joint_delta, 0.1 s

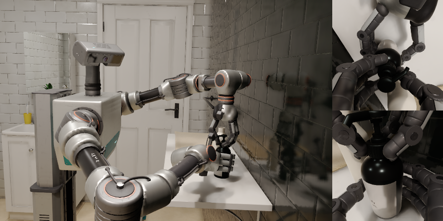R joints 62 59 -65 120 -126 23 -66, 575 -100 1079, 65 73 -22, 74 -67 0, 51, tips 0 -40 144, 23 28 147, 0 29 146, -23 28 146. L joints 110 -5 -97 50 -69 96 -152, 574 -92 1148, 0 0 -100, -89 46 0, 25, tips 0 21 145, 23 -9 144, 0 -22 148, -23 -9 144. Torso joints 693. Base. Camera 381 -1129 1419, -3 99 -15, 100 3 3

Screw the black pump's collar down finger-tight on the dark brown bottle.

R498500500500497498499485t500535489i500480494m500479494r500480494 L500500502499499502484502t500500500i500498500m500499500r500498500 B500500500
